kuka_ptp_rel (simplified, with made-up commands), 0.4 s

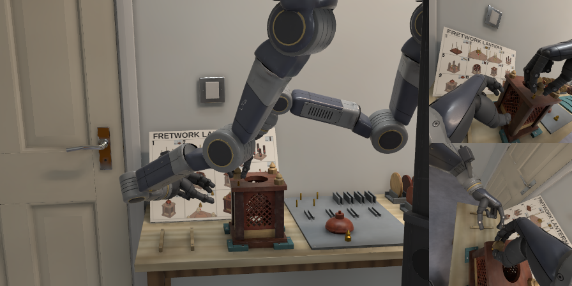R joints -9 28 -49 87 1 -74 35, 446 109 204, 0 0 -100, 90 43 0, 17, tips 15 29 124, 24 60 125, 6 63 125, -10 43 56, -22 42 51. L joints 22 38 8 24 65 -93 -60, 502 166 144, -35 -80 -49, -84 51 -22, 51, tips 15 -14 125, 24 -80 126, 6 -80 126, -10 -40 66, -21 -39 59. Torso joints 771. Base. Camera -661 887 581, 82 -53 -21, -54 -84 -3

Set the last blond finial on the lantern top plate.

R: PTP_REL {A1 0.20, A2 -0.20, A3 0.00, A4 -0.01, A5 -0.05, A6 0.21, A7 -0.18}
R: GRIP(2.5)
L: GRIP(51.4)
